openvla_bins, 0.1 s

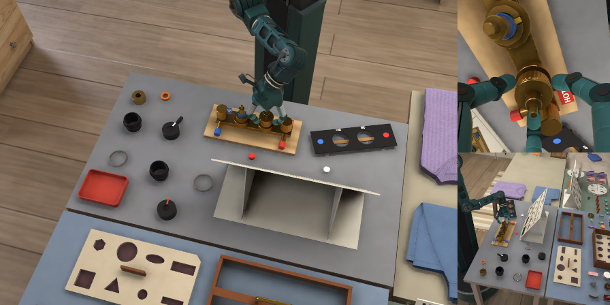R 119 -114 1523, 3 52 85, 92 -36 18, 49, tips 0 -33 152, 28 16 152, -28 16 152. Base. Camera 1321, -3 -52 -85

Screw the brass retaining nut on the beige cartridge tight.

128 128 128 126 107 94 84 128 128 128 128 128 128 128 128 128 128 128 128
